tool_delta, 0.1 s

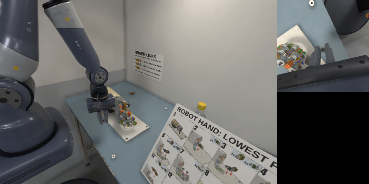R -149 385 453, 1 100 1, -88 1 -47, 15. Base. Camera 500, 1 46 89, 100 -3 0

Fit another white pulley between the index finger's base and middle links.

R491470449500500500485 B500500500
